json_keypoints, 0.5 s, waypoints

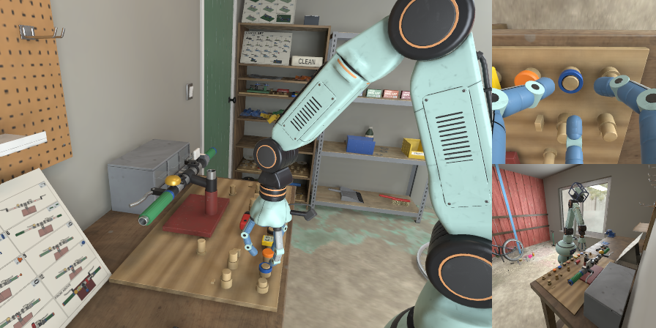R 313 -146 960, 0 0 -100, 50 86 0, 46, tips 0 -31 146, 27 16 147, -27 16 146. Base. Camera 272 495 1410, 15 -93 -34, -98 -18 5
{"arm": {"points": [312.9, -145.1, 1080.0, 296.8, -174.3, 960.1, 329.9, -117.2, 959.9], "thumb": [0.0, -30.7, 146.3], "index": [27.0, 15.8, 146.6], "middle": [-26.8, 15.7, 146.4]}, "base": [0.0, 0.0, 0.000]}

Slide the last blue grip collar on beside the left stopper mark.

{"arm": {"points": [313.9, -149.3, 1037.4, 300.1, -174.4, 917.5, 328.9, -125.5, 917.4], "thumb": [0.0, -26.7, 146.2], "index": [23.0, 12.8, 146.5], "middle": [-22.8, 13.7, 146.4]}, "base": [0.0, -0.1, 0.000]}
